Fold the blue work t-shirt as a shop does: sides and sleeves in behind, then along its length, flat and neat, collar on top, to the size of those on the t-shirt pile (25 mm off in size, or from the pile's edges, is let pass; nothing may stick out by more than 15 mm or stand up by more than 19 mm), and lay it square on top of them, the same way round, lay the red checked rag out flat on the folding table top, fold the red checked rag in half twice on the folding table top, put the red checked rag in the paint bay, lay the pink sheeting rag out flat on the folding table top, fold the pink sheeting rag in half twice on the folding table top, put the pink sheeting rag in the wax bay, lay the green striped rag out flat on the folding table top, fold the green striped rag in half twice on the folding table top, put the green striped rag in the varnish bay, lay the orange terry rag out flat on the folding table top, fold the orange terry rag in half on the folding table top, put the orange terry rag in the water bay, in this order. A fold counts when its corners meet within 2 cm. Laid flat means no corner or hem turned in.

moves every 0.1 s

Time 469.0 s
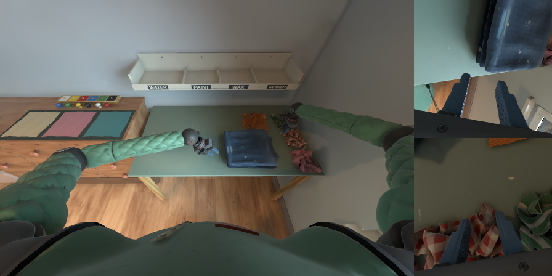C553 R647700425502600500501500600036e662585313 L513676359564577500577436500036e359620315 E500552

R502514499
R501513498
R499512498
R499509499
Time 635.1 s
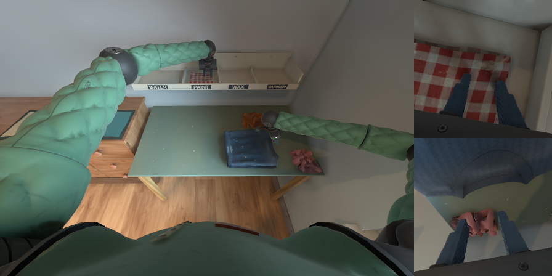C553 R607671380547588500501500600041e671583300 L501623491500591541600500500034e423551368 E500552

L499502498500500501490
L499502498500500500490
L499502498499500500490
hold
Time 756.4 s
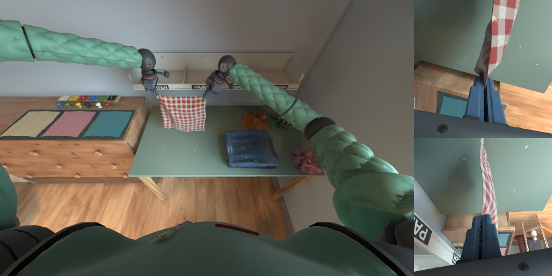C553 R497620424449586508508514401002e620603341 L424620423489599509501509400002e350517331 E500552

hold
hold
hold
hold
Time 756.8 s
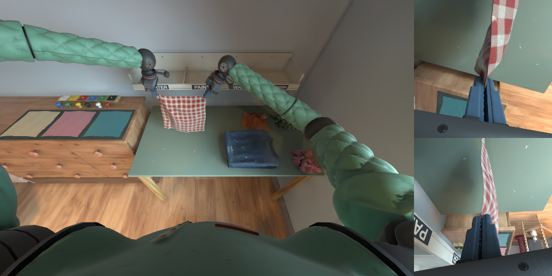C553 R497620424449586508508514401002e619603341 L424620423489599509501509400002e350517331 E500552

hold
hold
hold
hold
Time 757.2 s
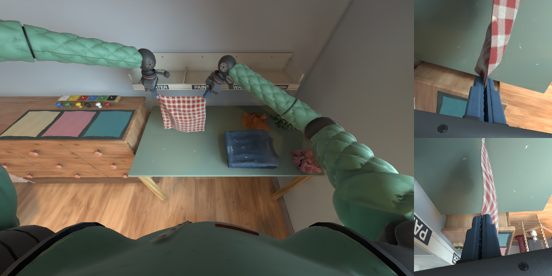C553 R497620424449586508508514401002e619603341 L424620423489599509501509400002e350517331 E500552

hold
hold
hold
hold
hold
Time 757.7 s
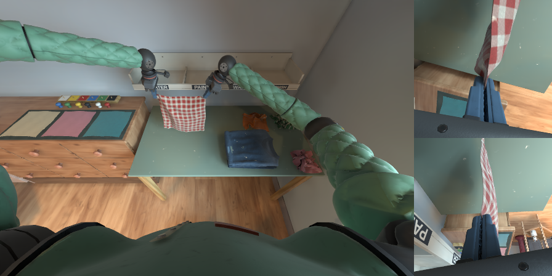C553 R497620424449586508508514401002e619603341 L424620423489599509501509400002e350517331 E500552

hold
hold
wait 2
R501503502499501499500 L501501502500500502500e511509512
R501507505499501497500 L502506505499500505500e515514517
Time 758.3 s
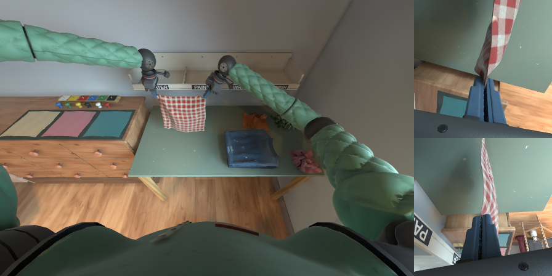C553 R498621424450586508508513401002e619603341 L424620423488599509501509400002e351517332 E500552

R501511507499502495500 L502512508499500509500e520519522
R502513509499503494500 L500515509499499511500
R502515506498503494500 L500516507499499512500
R502514503498503494500 L499514504500499511500
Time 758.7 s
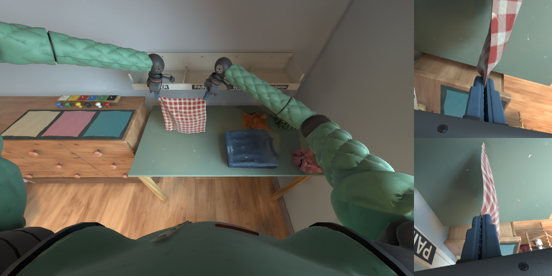C553 R498627427457590507505510401002e615602343 L424627427473596507501507400002e358521339 E500552

R501514500501502494500 L500513498502499510500e518517517
R501514496503501495500 L500512495503499508500e510524512
R501513492504501496500 L499513491504499506500e508519509
R501513489504501496500 L500513488504500505500
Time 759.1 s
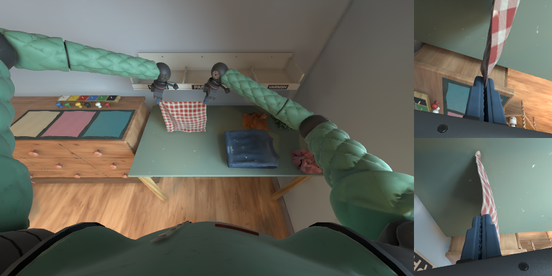C553 R498634426465593510504513401002e615603343 L423633426462592510501512401002e361526341 E500552

R501513486505501496500 L501513486504500505500
R501513485505500497500 L500513484505499505500e503518505
R502514483506500498500 L501513483506499503500e495525500
R501515481507500499500 L500514481507500501500e493525498
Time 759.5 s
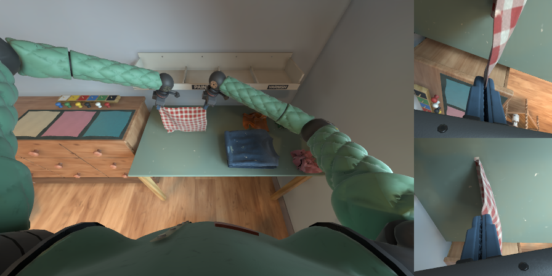C553 R498640421469593518504520402002e617606340 L423640420456588517501519402002e359531341 E500552

R501514479507500499500 L500514479508500501500e495517498
R500513476508500500500 L501514477508500501500e497512499
R501515473508500500500 L501515474508500500500e496511498
R502515472508500500500 L501515473508500500500e495514497
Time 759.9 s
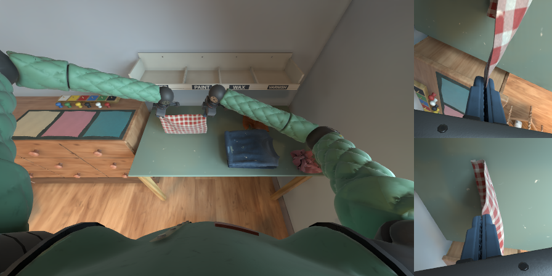C553 R498647411470591529504532405002e623611334 L423647410455585527501531405002e354536338 E500552

R502516472508500500500 L500516473508500500500e491521494
R502516473508500501500 L501516473508501500500e489530492
R501516474508500501500e503508490 L501516474508500500500e491529492
R501516475507500500500e506513486 L500516475508500500500
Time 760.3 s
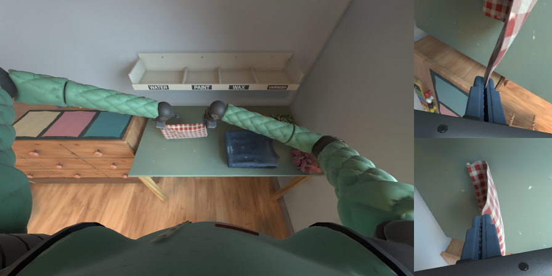C553 R498655400470587540504543410002e629616327 L423655399455581537501542409002e348545334 E500552

R501517476507500500500e504518483 L500516476507500501500
R501517476507500500500e501526477 L501516477507500501500
R501517477507500500500e496538468 L502517478507500500500
R501518476508500500500e493546460 L502518477507500500500e496528494
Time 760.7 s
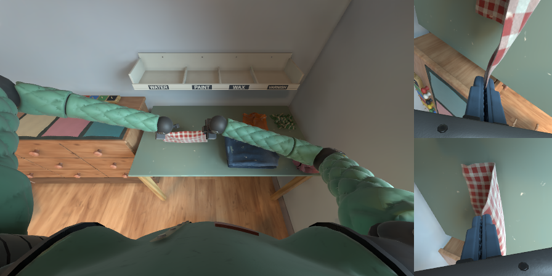C553 R498663390470582548504552415002e630628316 L423663389455577546501551414002e346552332 E500552

R501518476508500500500e491545457 L502517478508500500500e494535490
R500519476508500500500e493537460 L501517478508500500500e497530493
R500519477508501500500e493533459 L500518477507500500500
R501518478507501500500e494528462 L501518477507500501500
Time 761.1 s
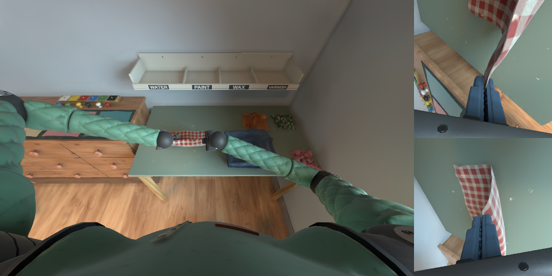C552 R498671380470576558504561421002e628645298 L423671380455571554501561420002e344564329 E500552

R501518477507500501500e495524464 L501518477507501501500
R500517478507500501500e493525460 L502517477507501500500e499528492
R500520476507500500500e494523461 L502520476507500500500e496535486
R500520476507500500500e497516467 L500520476507500500500
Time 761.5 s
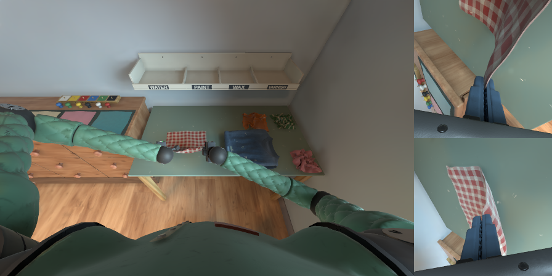C552 R498680370469570565504569428002e626655280 L423680370455565561500568427002e343575325 E500552

R501520478507500500500e494518460 L501520478507500500500
R502520479507500500500e492518457 L502520478507500500500
R501519479507501500500e495512466 L502519479506500500500e504526493
R501518479507501500500e493512464 L501520478506500500500e499532484
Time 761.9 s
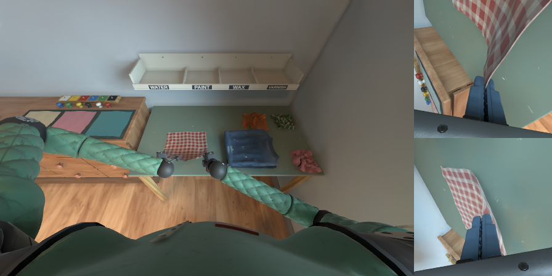C552 R498689361470563572504576435002e624662263 L424689361455559567501575434002e345586323 E500552

R500515480506500500500e489514459 L500517480506500501500e500528486
R500515481506500500500e490511463 L500514482506500501500e503522491
R501514482506500500500e490510463 L501513483506500500500e501522488
R502513484505500500500e488509462 L500513484505500500500e498523483
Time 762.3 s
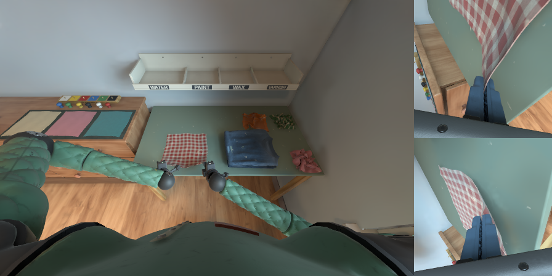C552 R498696354470557577504581442002e620667245 L424696354455553572500581441002e345597317 E500552

R501512484505500500500 L500512484505501500500
R501512485505500501500 L500511484505501500500
R501511487505500501500e489505471 L501511486504500500500e502518489
R501509488505500500500e482507465 L502509487504500500500e499521483
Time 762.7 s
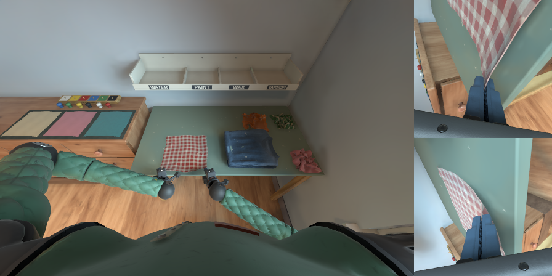C552 R498702348469551580504585448002e617669231 L424702348455548576500585447002e344605311 E500552

R500507489504501500500 L501506489504500500500e500515487
R500504492503501500500 L500504492503500500500
R501502496
L501500499
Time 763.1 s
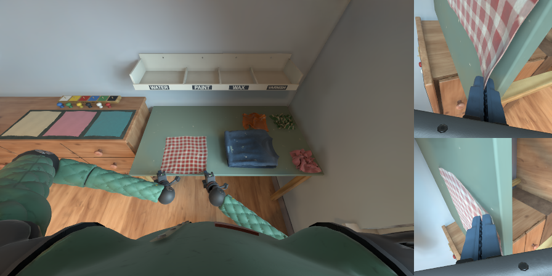C552 R498704345470548583504587451002e613670223 L424705345455545578500587450002e345610308 E500552

R501499500
hold
hold
hold
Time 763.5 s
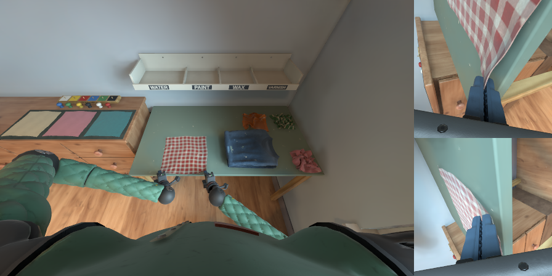C552 R498704345470548583504587451002e613670223 L424705345455545577500587450002e344610308 E500552

hold
L500499498
hold
hold
hold
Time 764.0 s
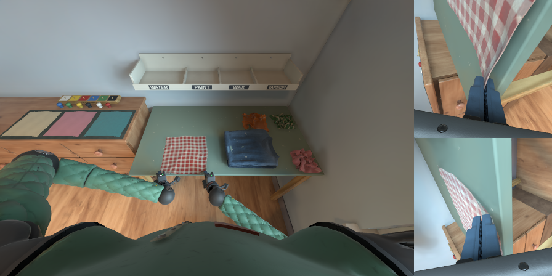C552 R498704345470548583504587451002e613670223 L423705344455545577500587450002e344610307 E500552

R501496501497500500500 L501495501497500500500
R501492502493501501500 L501491502493500500500
R501489504488502502500 L500487504489501500500
R501486507485503502500 L500484507486501499500
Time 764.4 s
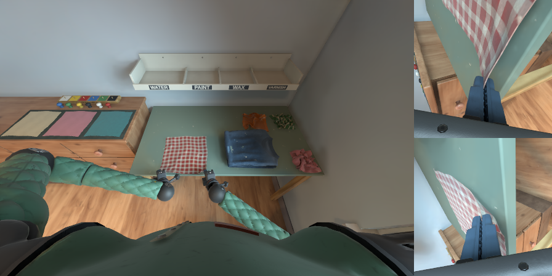C552 R498702346471556578501582442002e614670228 L423702346456552573500581442002e342606308 E500552

R501483509484502501500e500501537 L500482509485501499500
R501480511483502500500e498501542 L501480511484501499500
R502479514482502499500e493501544 L500478513483500499500
R501478516482501499500e488502544 L499477516483500499500
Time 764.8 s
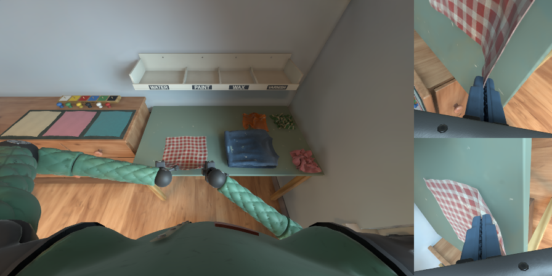C552 R498694351473573562499564424002e613671243 L423694351457569558500565424002e337595309 E500552

R501478518483501499500e485501545 L500477518483500499500
R501478520483501499500 L500479520483500500500
R501480522483500499500 L500480521483501499500
R500483523483500499500 L500482522483501498500e503478514
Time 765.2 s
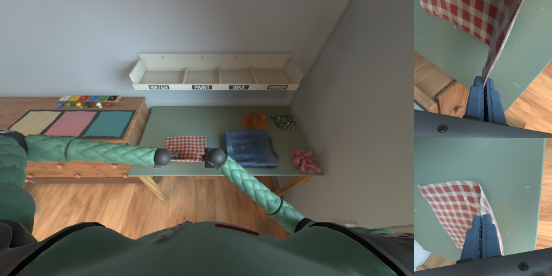C552 R498686360474587542499543410002e606671261 L423685359459582539500543410002e335585312 E500552

R501483525483500499500 L501484524483500498500
R501485527482500500500 L501485526483500499500
R501489527483500500500e477492544 L501489526483500499500
R501493527484500500500e478490542 L501492527483500498500
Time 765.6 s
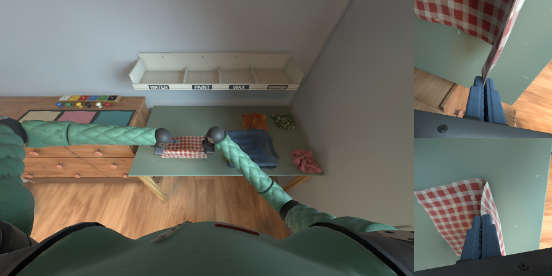C552 R498680371475595518499518402002e597669278 L423680370461590517501519402002e338577318 E500552

R502497528484500500500e476490540 L501496527483500499500
R501500527484500500500e475490538 L501499527484500500500
R501502528484500500500 L501503527484500500500
R500505529484500500500 L501504527485500500500
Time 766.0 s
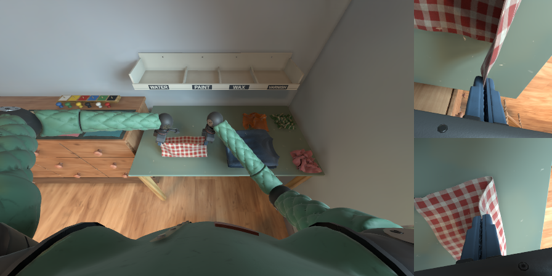C553 R498681384475597494499493400002e587664293 L423680383462592493501493400002e346576327 E500552

R500506527485500500500e488479543 L501505525486500500500
R500507525487500500500e502471547 L500507522487500500500
R502510525488500500500e501471544 L500510521488500500500
R501514522489500500500e495474538 L501513521489500500500
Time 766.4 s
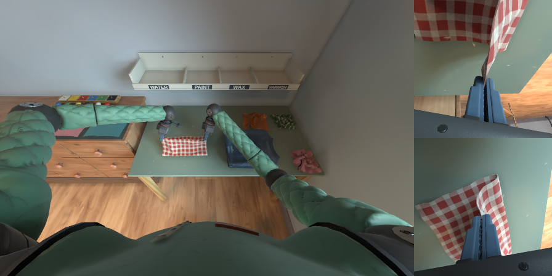C553 R498685395475593473500472404002e586655310 L423684393462589474501473404002e356579334 E500552

R501515519489500500500e492476534 L501515519489500500500
R501515518490500500500e485480529 L500515517490500500500
R501514516492500500500e480485522 L500514514492500500500
R501514513494500500500 L500513513494500501500
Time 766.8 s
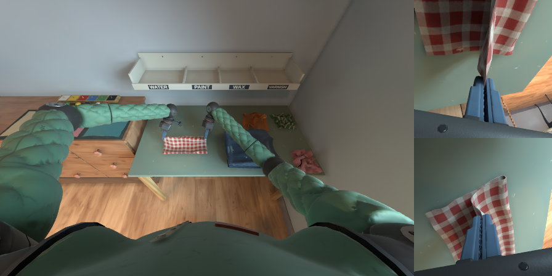C553 R498692403475588459500457410002e581647320 L422691401463584460501458409002e366584340 E500552

R502512511496501500500 L501512511496501501500
R501511510496500500500 L502511509496501500500
R501508508496500500500 L501508507496500500500
R501505504 L501506505497500500500
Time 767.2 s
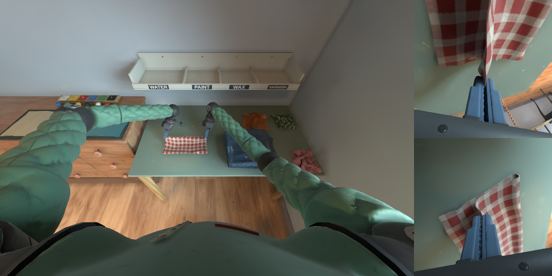C553 R498698408475584452499451413002e576644325 L422697405462581455501451413002e374589343 E500552

R501502501499500500500
L501499499
hold
hold
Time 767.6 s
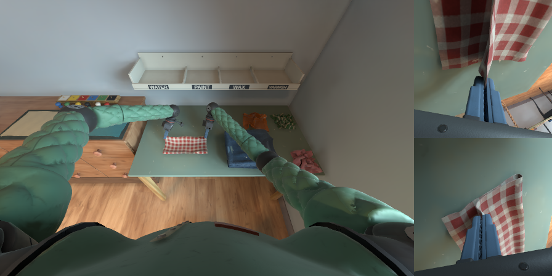C553 R498699409475584452499450413002e575644325 L422698406462580454501451413002e375590344 E500552

hold
R500501502 L500501501499500500500
R499503505498500500500 L500504504498500500500
R499505508497500500500 L499506506497500500500
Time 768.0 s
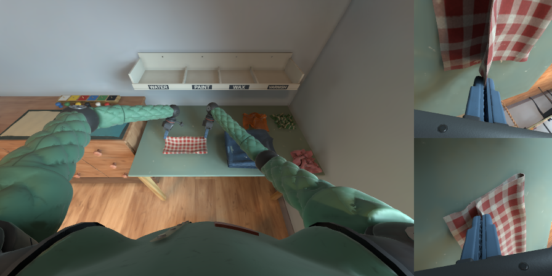C553 R498700410475583451499449414002e573643327 L422699407462580453501449414002e377591345 E500552

R499506510497500500500 L498507506497500500500
R499507509496500500500 L498507506497500500500
R499507508496500500500 L499506506496500501500
R500506506497500500500 L499505506496500501500
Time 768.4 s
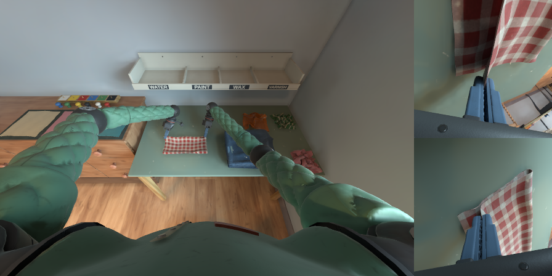C553 R497704415475580446499444417002e566638331 L421703410462577448501444417002e383594346 E500552

R500505504498500500514 L500504505497500500514
R501500503498500500500 L500500503
R500495502499500500519 L501495502500500500519
R500494504 L501494505
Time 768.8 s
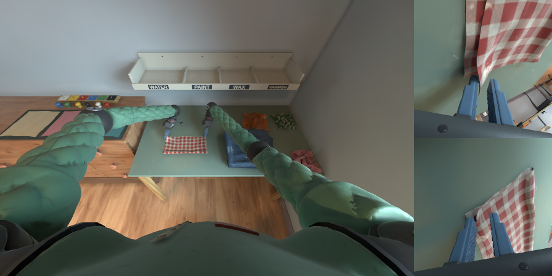C553 R497705416475578443499441419021e563635334 L421704412462575446501442419021e387595347 E500552

R500496508501500500503 L500495510501500500503e523503509
R500497512502500500500 L501496514
R501496513502500500503 L500496516502500500503
R502495511505499499500 L501497514505499498500
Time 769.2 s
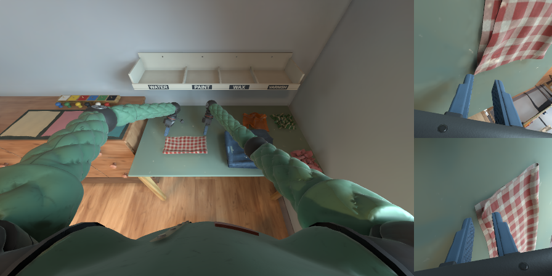C553 R497704422475579444499442418027e559631338 L421703418463576447501443418027e391595349 E500552

R501493509510498497503 L501495513510498496500
R501491507512498497500 L500492510512497495500
R501491505512498497500 L500490508512497495505
R501491503512499496500 L500491504512498495500
